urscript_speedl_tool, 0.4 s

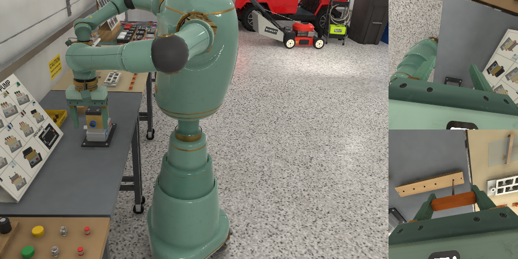R -521 576 1611, 0 100 0, -3 0 100, 79. L -301 497 901, 0 100 0, -100 0 -4, 77. Base. Camera 1567, 2 49 87, 100 -4 0

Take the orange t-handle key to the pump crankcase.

speedl(in_tool([-0.015, -0.044, -0.075, -0.01, 0.00, -0.14]), a=5) # right
rq_move(94) # right
speedl(in_tool([0.000, 0.000, 0.000, 0.00, 0.00, 0.00]), a=5) # left
rq_move(77) # left
set_base([0.000, 0.000, 0.000])
